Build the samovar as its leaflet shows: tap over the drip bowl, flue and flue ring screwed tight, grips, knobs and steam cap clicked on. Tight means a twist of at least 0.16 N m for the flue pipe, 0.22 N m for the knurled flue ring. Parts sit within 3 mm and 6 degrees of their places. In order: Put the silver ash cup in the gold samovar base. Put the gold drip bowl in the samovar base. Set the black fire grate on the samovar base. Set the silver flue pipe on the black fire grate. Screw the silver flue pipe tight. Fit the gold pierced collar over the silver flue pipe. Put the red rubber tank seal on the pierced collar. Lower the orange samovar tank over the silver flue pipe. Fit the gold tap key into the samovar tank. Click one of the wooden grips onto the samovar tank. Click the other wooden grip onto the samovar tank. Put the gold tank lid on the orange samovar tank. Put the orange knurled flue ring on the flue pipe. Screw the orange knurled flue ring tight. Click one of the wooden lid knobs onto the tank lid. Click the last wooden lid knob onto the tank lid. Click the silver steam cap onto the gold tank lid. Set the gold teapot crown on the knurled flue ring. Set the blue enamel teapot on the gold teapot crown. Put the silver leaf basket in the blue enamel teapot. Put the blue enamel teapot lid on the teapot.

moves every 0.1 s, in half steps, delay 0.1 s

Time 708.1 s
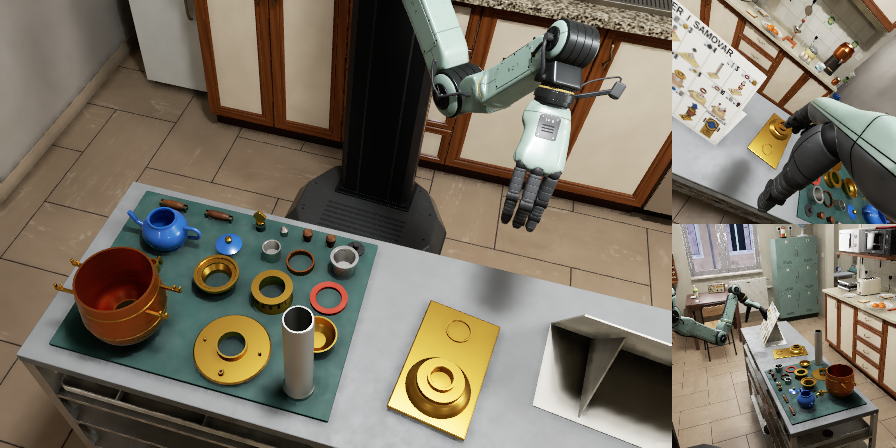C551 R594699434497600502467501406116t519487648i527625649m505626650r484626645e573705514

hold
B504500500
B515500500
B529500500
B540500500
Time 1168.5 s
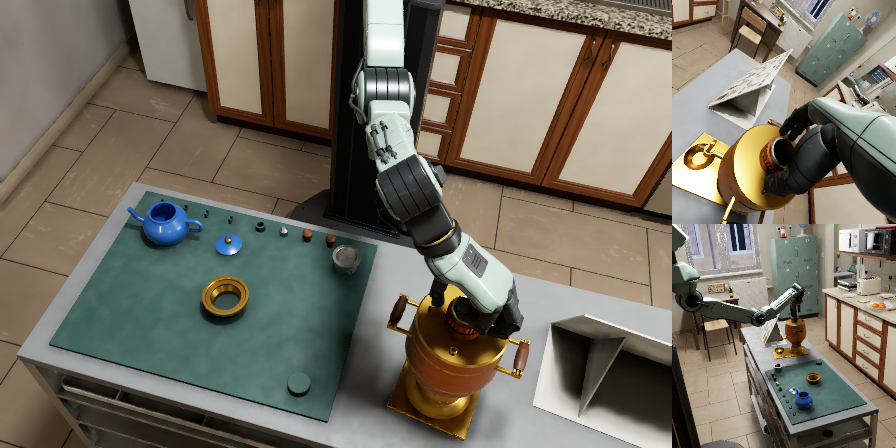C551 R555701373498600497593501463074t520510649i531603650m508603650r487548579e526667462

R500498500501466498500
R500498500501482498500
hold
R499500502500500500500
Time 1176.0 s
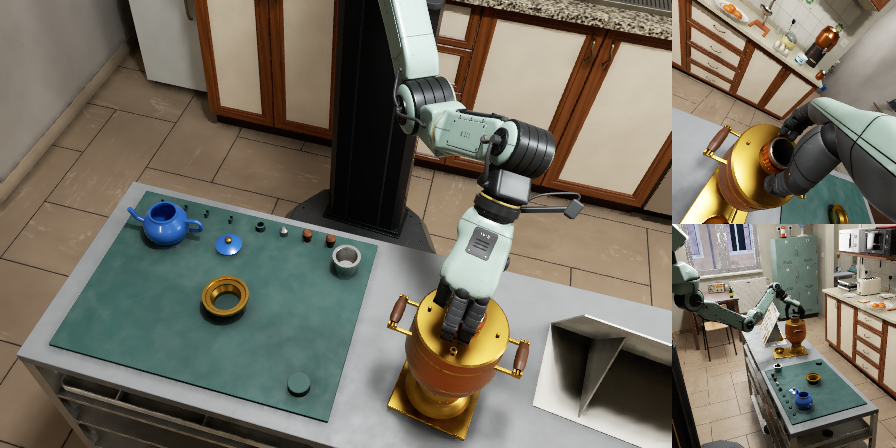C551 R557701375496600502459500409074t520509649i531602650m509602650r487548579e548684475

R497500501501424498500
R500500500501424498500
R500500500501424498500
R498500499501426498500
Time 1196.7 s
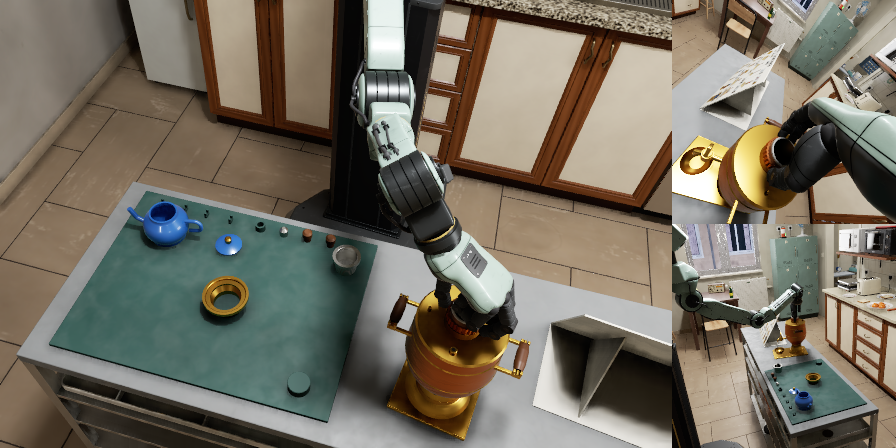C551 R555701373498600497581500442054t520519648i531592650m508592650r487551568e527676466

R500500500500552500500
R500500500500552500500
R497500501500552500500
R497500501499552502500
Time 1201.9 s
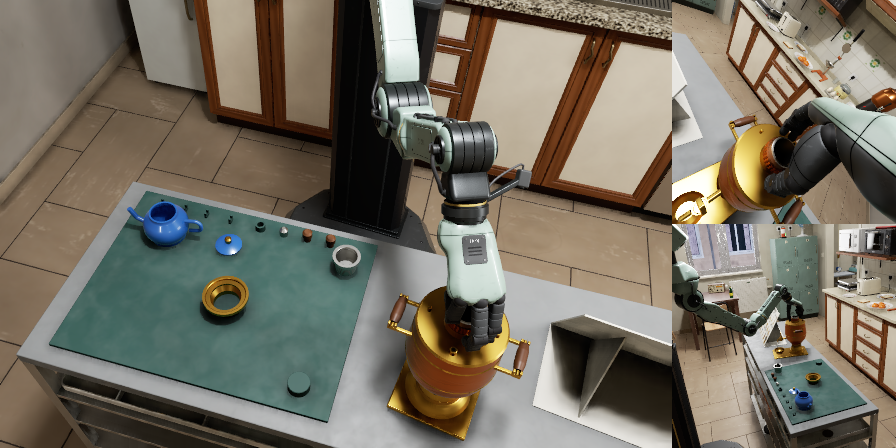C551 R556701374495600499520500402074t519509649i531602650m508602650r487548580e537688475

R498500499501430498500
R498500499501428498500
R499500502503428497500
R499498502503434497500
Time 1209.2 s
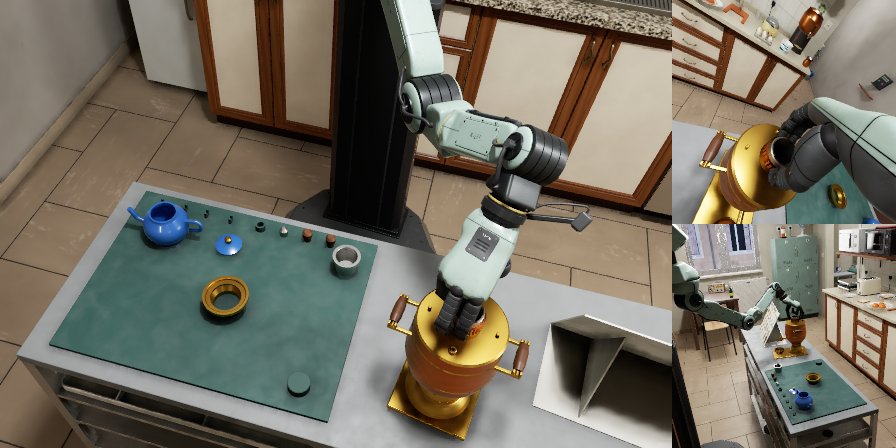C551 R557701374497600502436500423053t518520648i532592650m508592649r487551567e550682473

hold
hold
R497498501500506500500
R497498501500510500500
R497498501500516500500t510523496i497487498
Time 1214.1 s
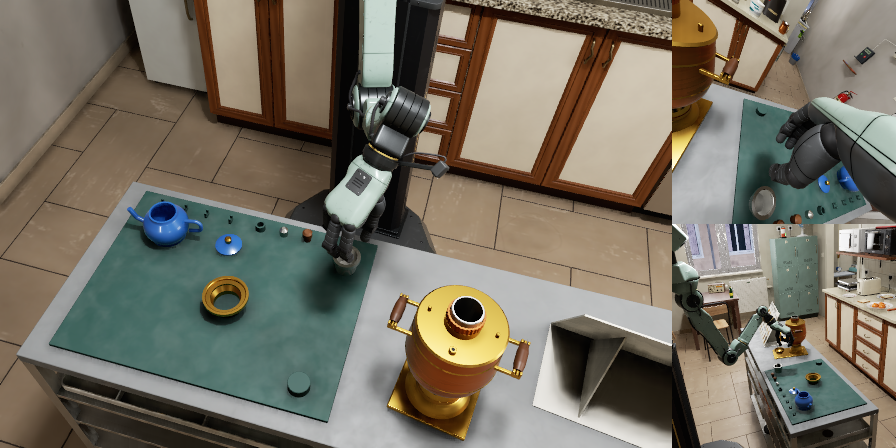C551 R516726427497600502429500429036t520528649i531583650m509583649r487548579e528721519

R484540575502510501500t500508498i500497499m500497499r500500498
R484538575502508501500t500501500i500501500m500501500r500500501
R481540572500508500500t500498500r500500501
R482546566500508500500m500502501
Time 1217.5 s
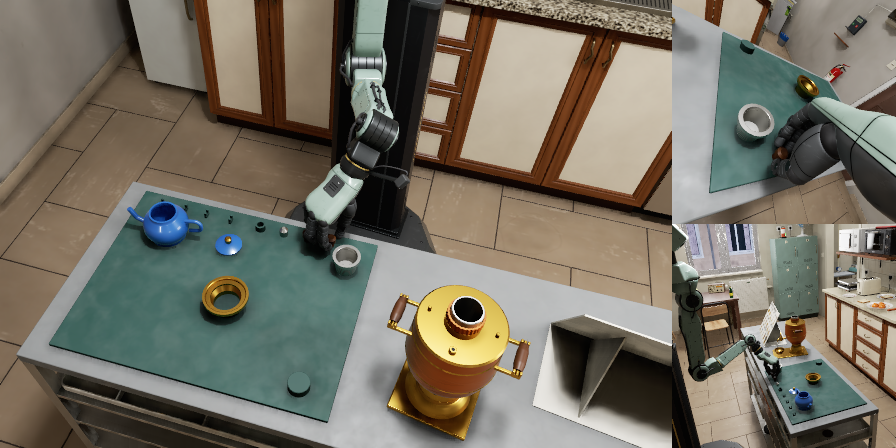C551 R507763458498600503422500438019t520535648i531573650m508573650r487548580e525727562

Rt500503500i500495500m500495500
Rt499500500i500499500m500499500
Rt500504499i499499499m500498499r500500499
Rt501509498i499497499m500497498r500500496
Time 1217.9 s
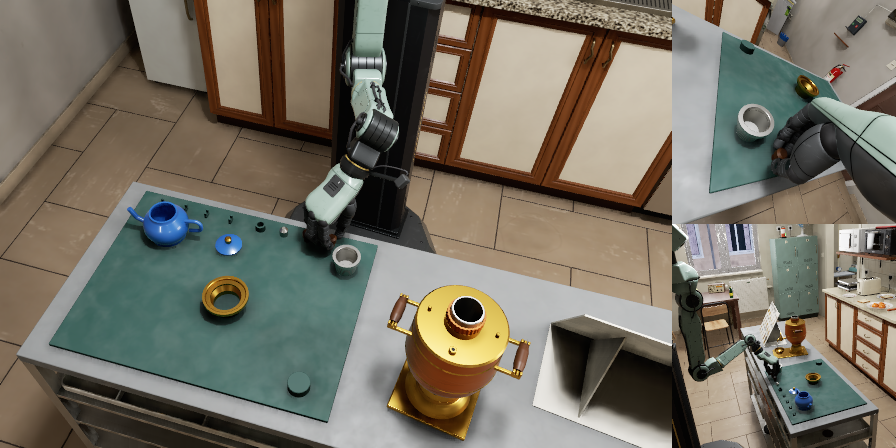C551 R507763458498600503422500438016t520535649i531570650m508571651r487548580e525727562

Ri499497499
Rt501510498i499495499m500495498r500500496
Rt500509498r500500497
Rr500500497
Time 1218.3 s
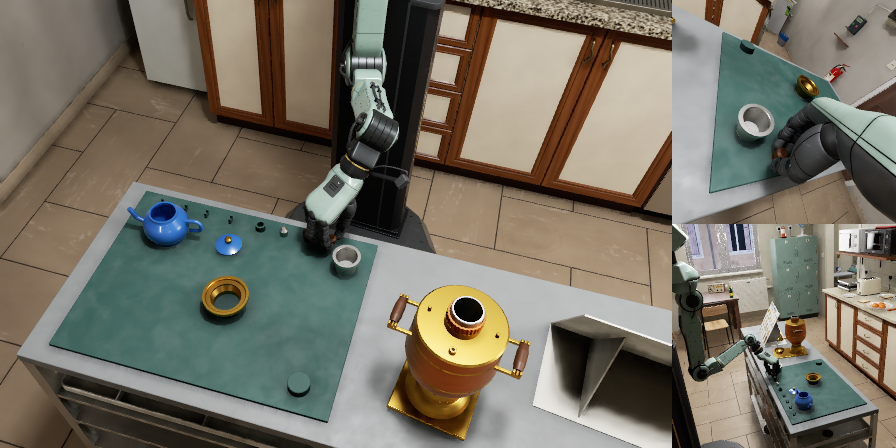C551 R507763458498600503422500438014t520537649i531570650m509570650r487549575e525727562

Rr500500497
R500498500m499495498r500501497
R500496500
R501492498r500501497
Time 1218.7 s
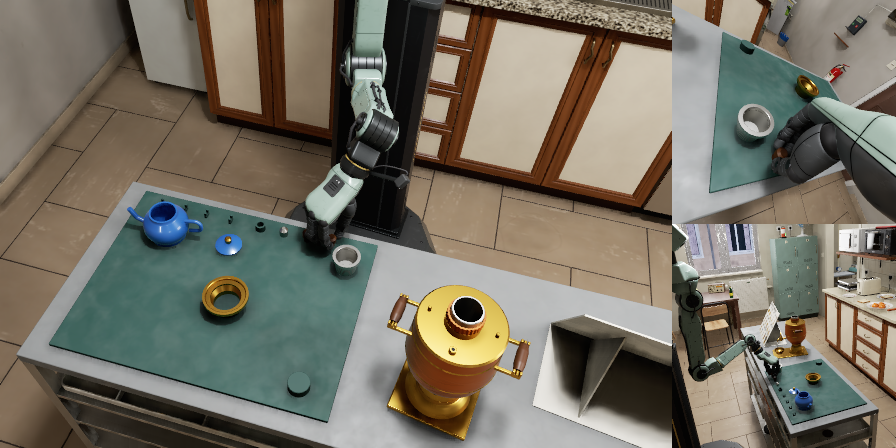C551 R507763458498600503422500438014t520537649i531570650m508570650r487549571e525727562

R501488498
R500484500
R499484502r500501498
R499486502
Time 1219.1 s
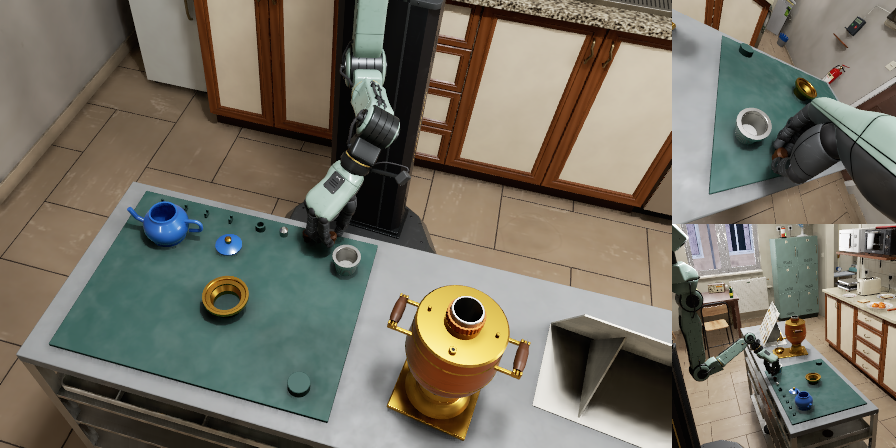C551 R507759457498600503422500438014t520537649i531570650m508570650r487550568e525727561

R500490500
R500494500
hold
hold
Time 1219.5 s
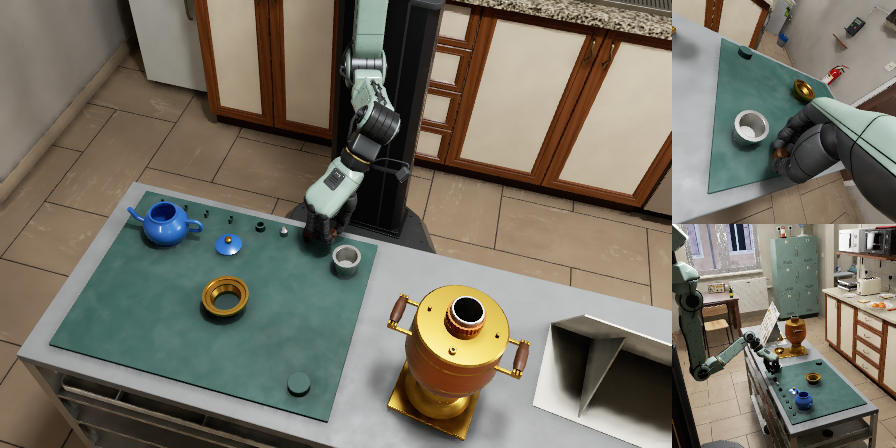C551 R507758458498600503422500438014t520537649i531570650m508570650r487551567e525727561

hold
R501494498
R501486498
R501474498
R501462496
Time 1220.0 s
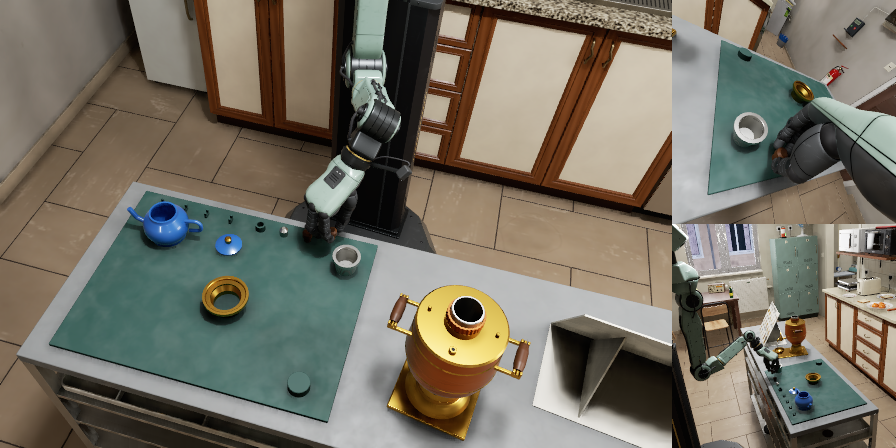C551 R507756457498600503422500438014t520537649i531570650m508570650r487551567e525727560

R502448490
R502440484
R506442468500498500500
R511448455500496500500
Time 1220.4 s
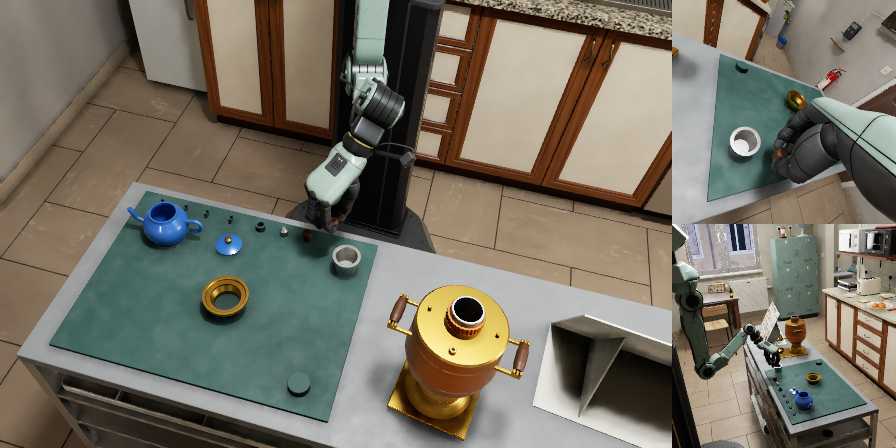C551 R508744454498600503422500438014t520537649i531570650m508570650r487551567e526727553

R514456446502494501500
R519460439502492501500
R519460439500494500500
R519460439500494500500
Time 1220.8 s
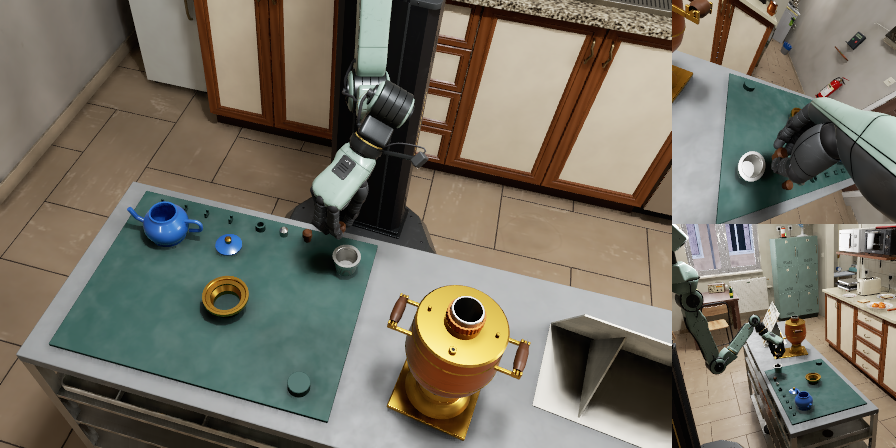C551 R511734442498600503425500434014t520537649i531570650m508570650r487551567e527726537

R518460436500494500500
R518462436498494499500
R517462438498494499500
R518460441500494500500
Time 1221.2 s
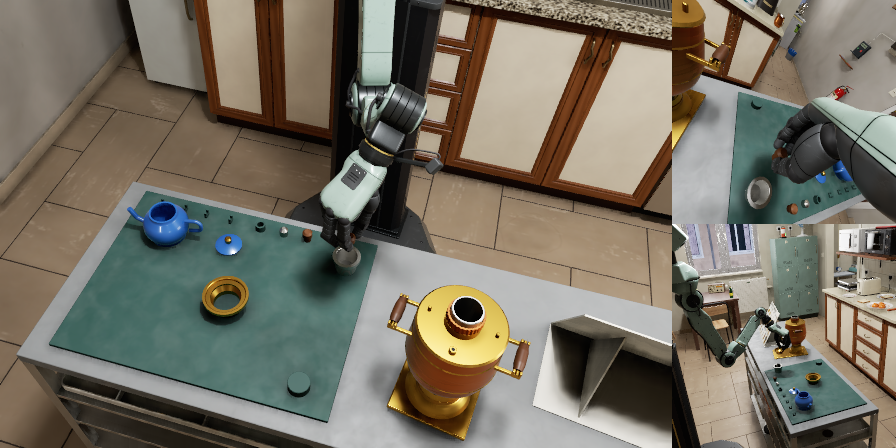C551 R515724426497600503428500431014t520537649i531570650m508570650r487551567e529720517

R520458441500494500500
R520456441498494499500
R524454443
R527452446498500499500
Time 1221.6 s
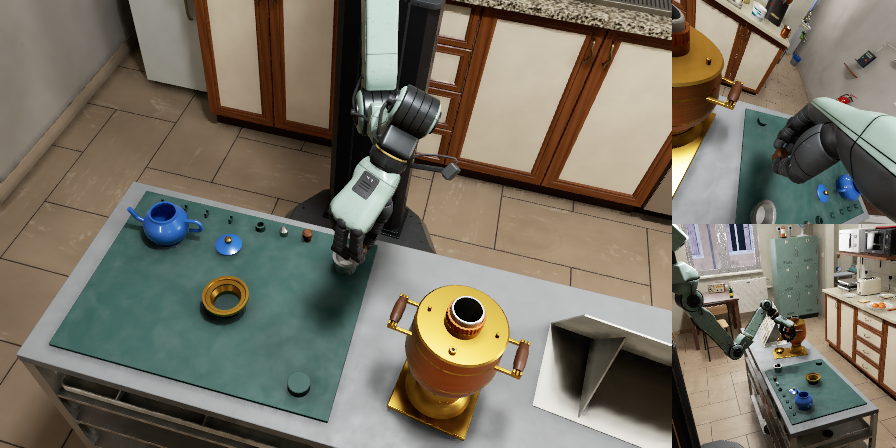C551 R520715413497600503431501428014t520537649i531570650m508570650r487551567e531712502

R531452447500502500500
R532454448500504500500
R534454451
R534452451498502499500
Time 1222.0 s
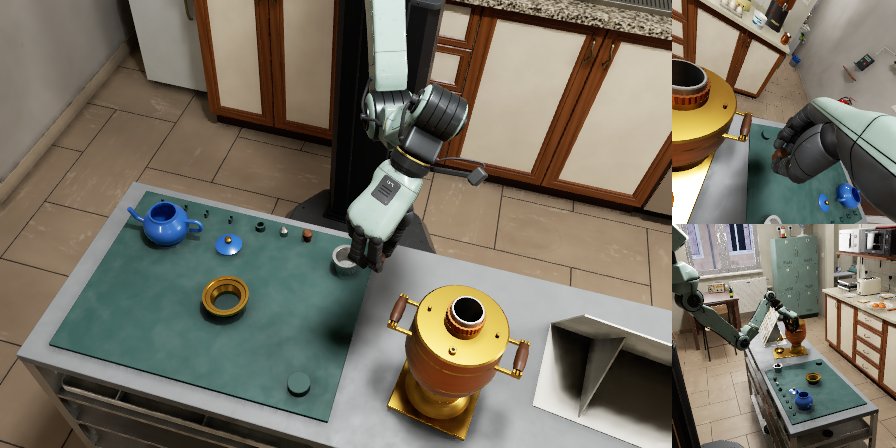C551 R526706403498600504429501429014t520537649i531570650m508570650r487551567e534705492

R530452449498504499500
R531456447
R534464449498504499500
R537472452497510501500
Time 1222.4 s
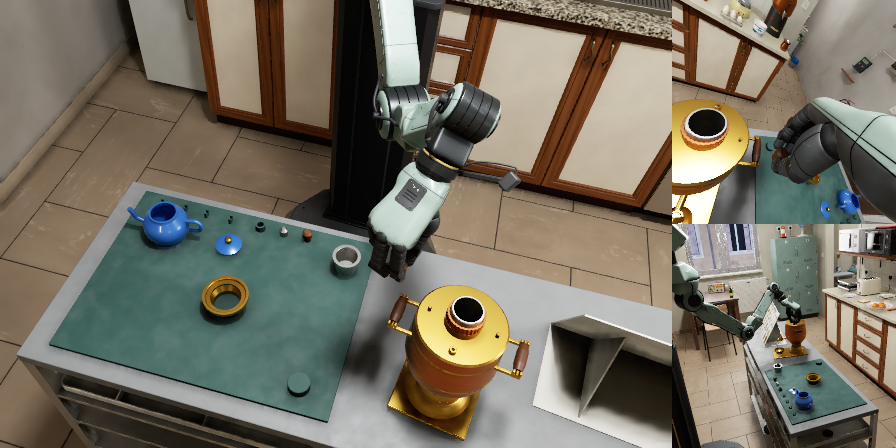C551 R534695390498600503427501432014t520537649i531570650m508570650r487551567e540691478

R539488459497514503500
R539502465495516502500
R531510473496512500500
R523514479497506501500
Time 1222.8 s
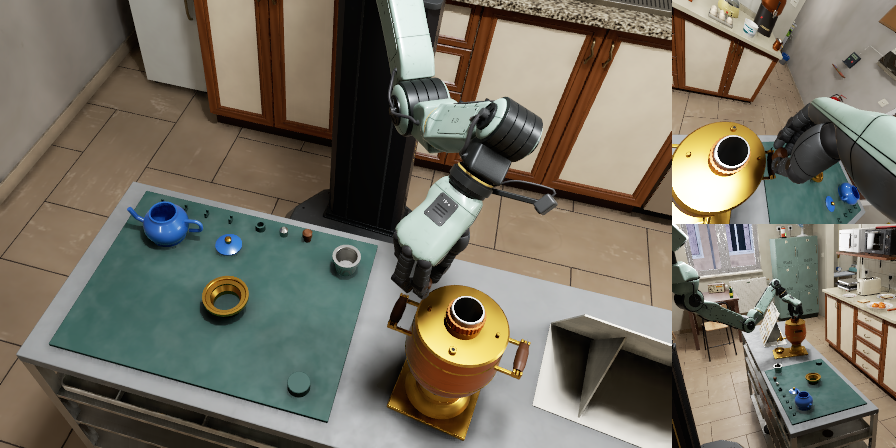C551 R543695382497600502420499440014t520537649i531570650m508570650r487551567e546683474

R513516488
R506516496
R501512498
R500506500
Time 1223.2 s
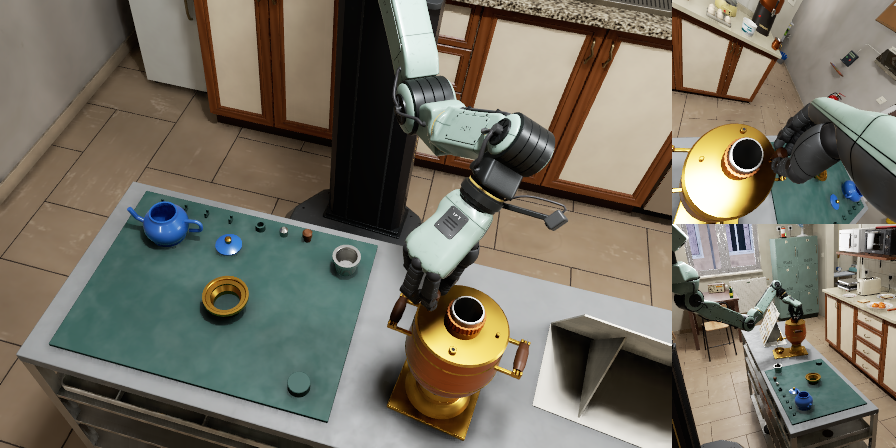C551 R545698380496600502420498440014t520537649i531570650m508570650r487551567e547683473

hold
hold
R500500500
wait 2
R500502500
hold
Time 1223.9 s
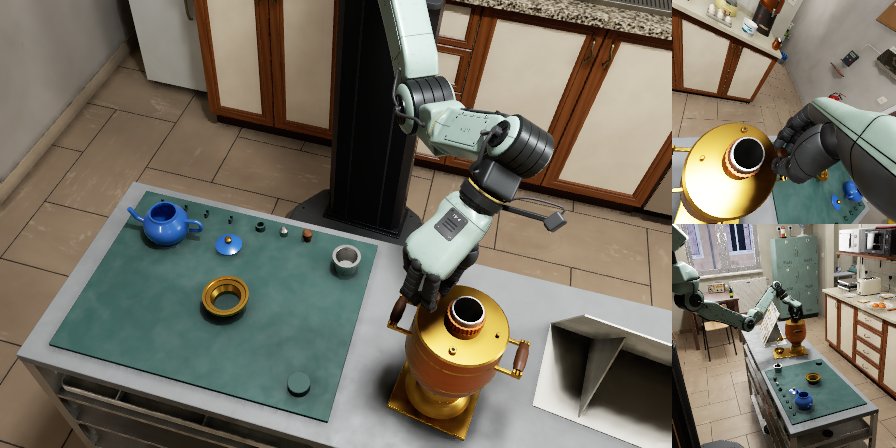C551 R545698380496600501420498440014t520537649i531570650m508570650r487551567e547684474

R498504499501500498500
R498506499
R500506500
R500506500501500498500
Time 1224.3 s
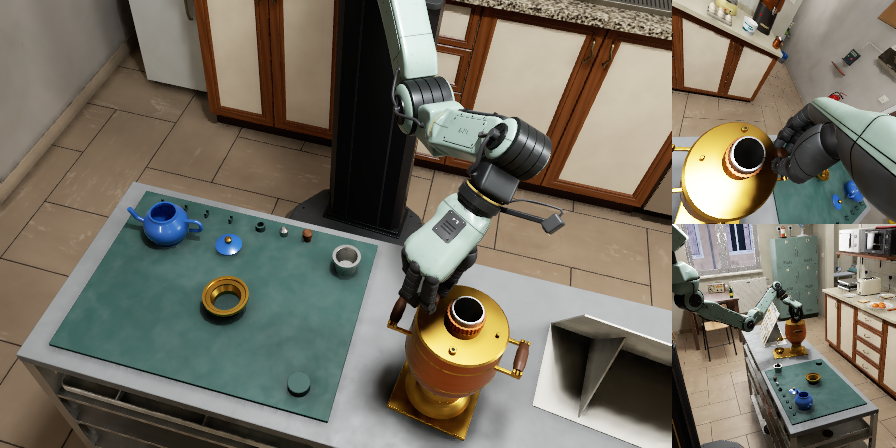C551 R544699380497600502420499440014t520537649i531570650m508570650r487551567e547684474

R500504500
hold
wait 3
R502500501
hold
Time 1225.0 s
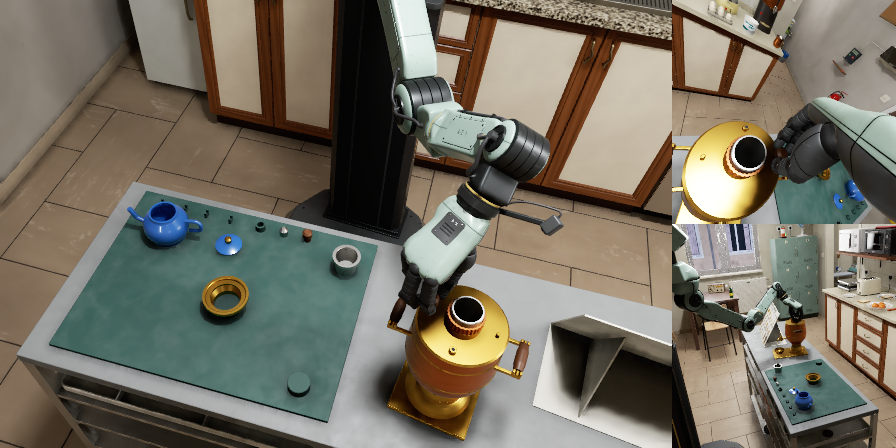C551 R545700380498600502420499440014t520537649i531570650m508570650r487551567e547684474

R500502500
R501502498
R501502498
R500502500
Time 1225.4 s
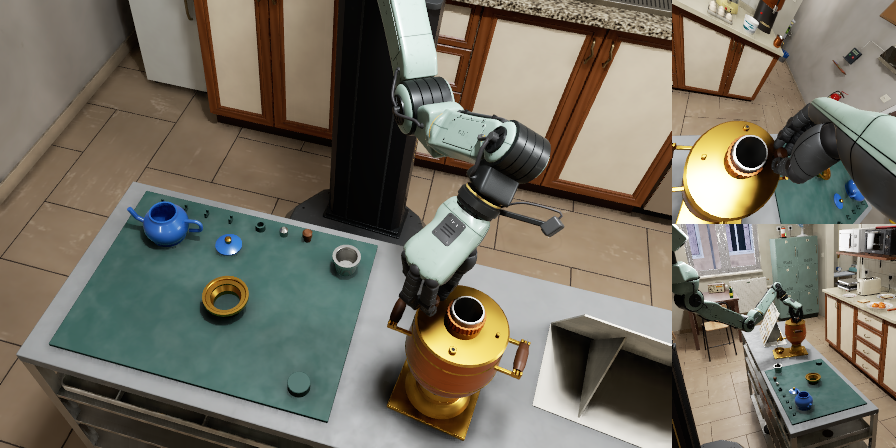C551 R545701379498600502420499440014t520537649i531570650m508570650r487551567e547684474

R500504500
hold
R500502500t499509497r500501500
hold
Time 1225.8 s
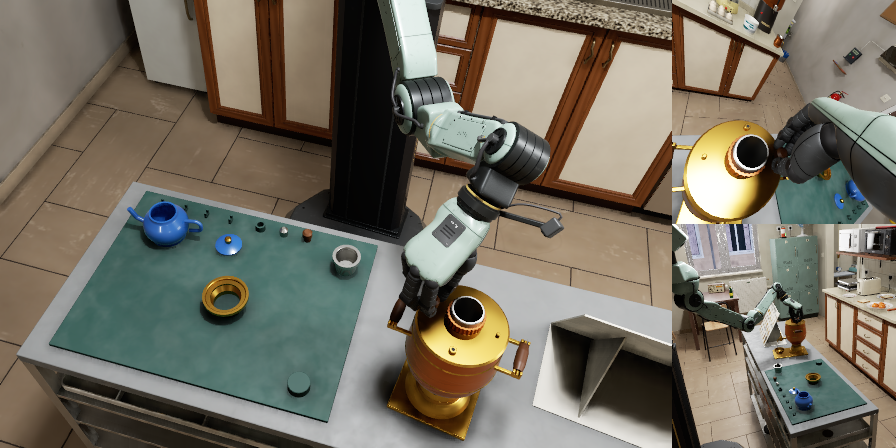C551 R545701379498600502420499440014t520537649i531570650m508570650r487551567e547684474

hold
hold
hold
R499500502t501513497i499493498m500494498r500500501
R499502502t501517496i499491497m500492497
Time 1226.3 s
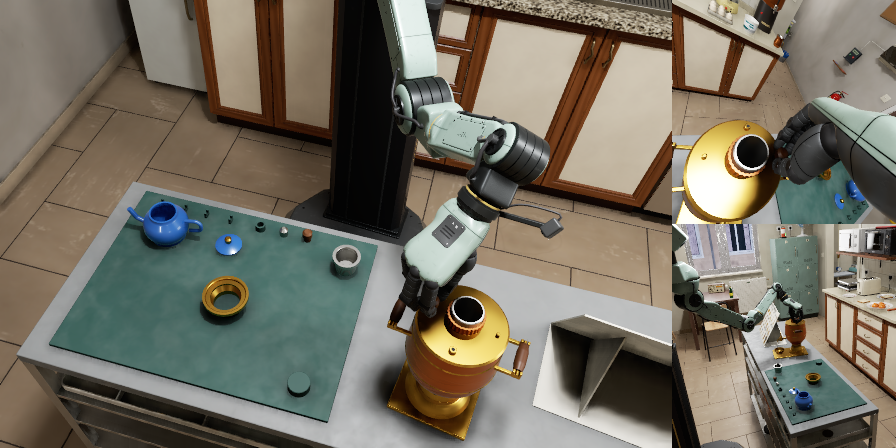C551 R545701379498600502420499440014t519537648i531569650m508570650r487552567e547684474

Rt502518495
R502504501m499490496r500500499
R502506501
R499506502
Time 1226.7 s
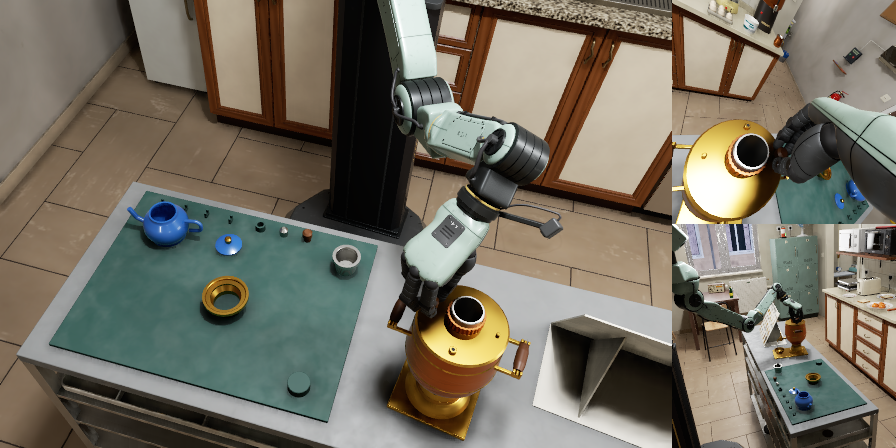C551 R545702380498600502420499440012t519538648i531569650m508570650r487552568e547685475

R499506502
R499506502
R500508500
R498510499
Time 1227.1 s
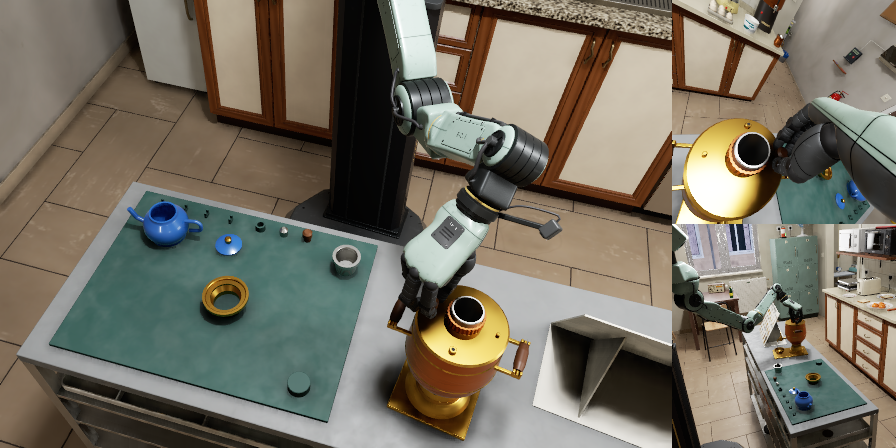C551 R545703380498600502420499440012t519539648i531569650m507570650r487552567e547685475

hold
R500510500
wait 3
Rt502513496i498493497m500493497
R497508501t501510497i498494498m500495498
R497506501t501509498i498495498m501496498
R499504502t501507499i499496499
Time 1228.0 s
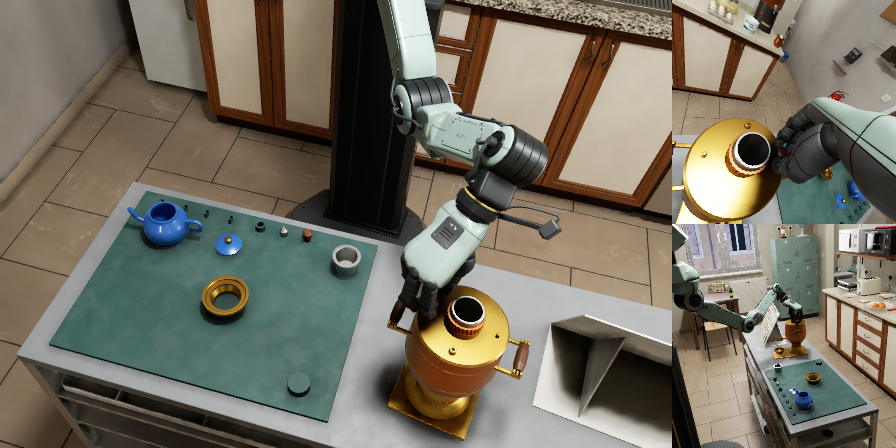C551 R545703380498600501420499440012t519538648i531569650m507569650r487552567e547685475

R499502502t501506499m500497499r500500501
R500500500i499496499m500497499
R500498500t500505499r500499502
R500496500r500499502
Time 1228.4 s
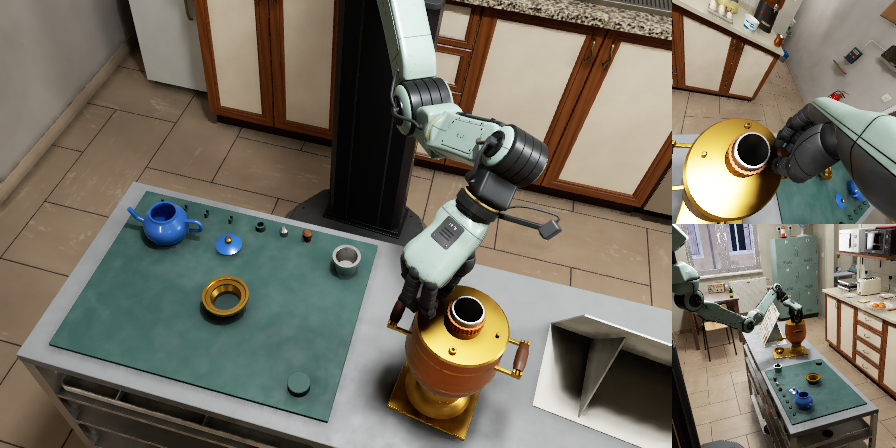C551 R545703380498600502420499440014t519537649i531569650m508570650r487551569e547685475

Ri499496499r500499502
R501496503t501505499m500497499r500499502
Ri499497499r500499502
R500496500
Rr500500501
Rr500500501
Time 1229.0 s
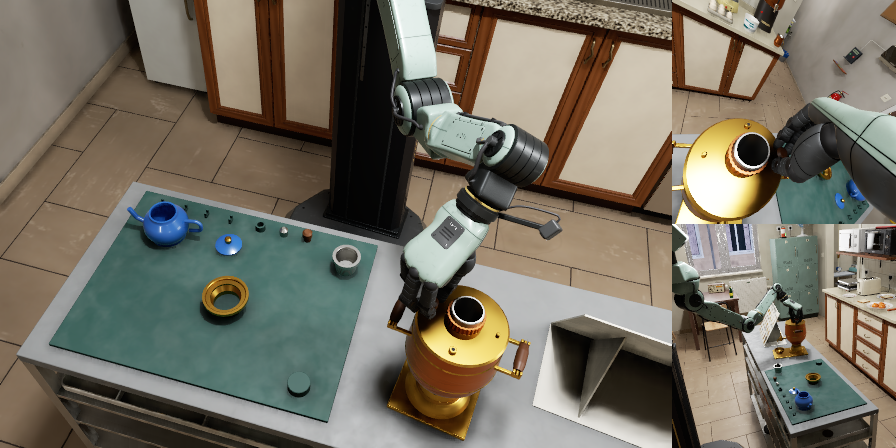C551 R545702380498600502420499440014t520537649i531570651m508571651r487550572e547685475

Rt501504499
hold
Rt501503499i499497499m500498499
Rt500501500i500499500m500499500
Rt499500500i500501500m500501500
Rt500499500
Ri500501500m500501500
Rt500499500i500501500m500501500
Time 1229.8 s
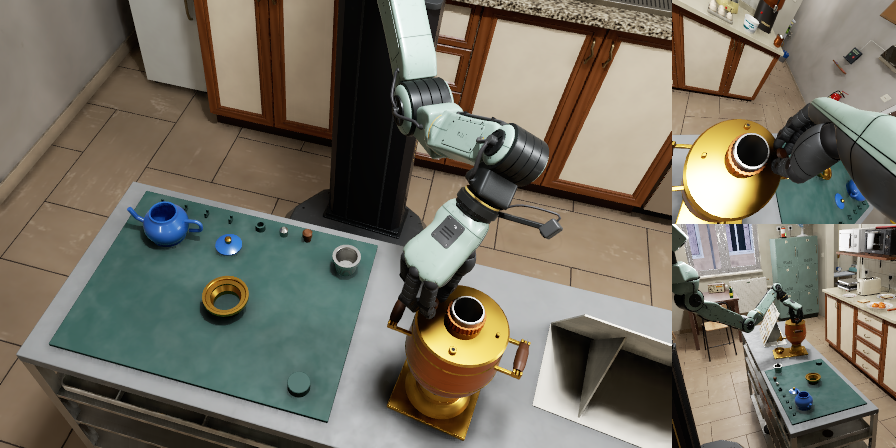C551 R545702380498600502420499440018t519535649i531572651m508573651r487550572e547685475

Rt500497500i500503500m500503500
Rt500494500i500508499m500509499r500499502
Rt500493500i500510500m500509499r500499505
Rt500496500i500508500r500499505
Rt500499500i500503500r500500504
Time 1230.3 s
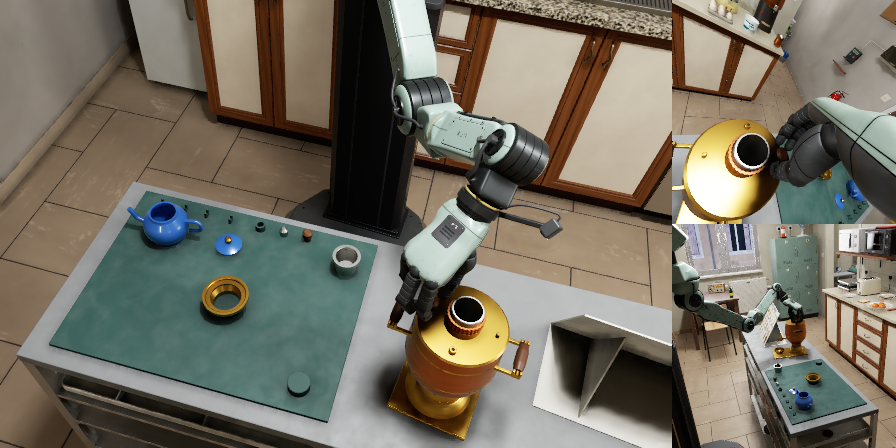C551 R545702380498600502420499440033t519529649i531580650m508581650r487549576e547685475

Rt500502500r500500503
hold
Rm500499500
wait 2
R500494500
R499488502
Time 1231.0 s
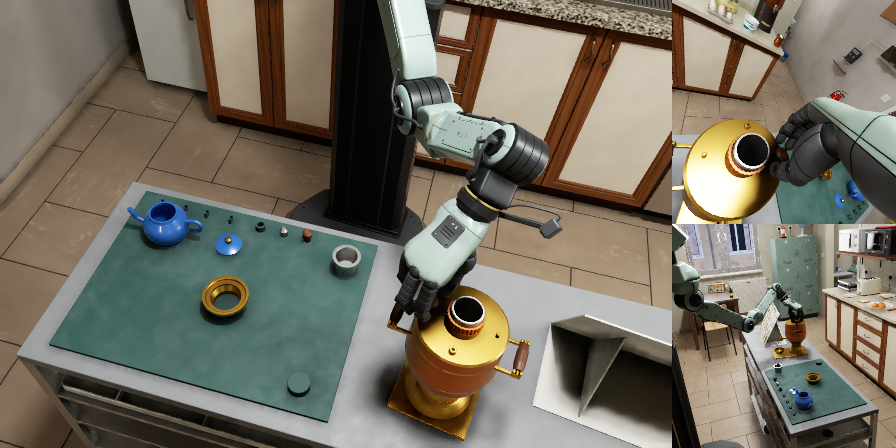C551 R545702380498600502420499440032t519531649i531581650m508582650r487548579e547685475

R493480506
R485474511500498500500
R472478524502490501500
R459488536503482499500
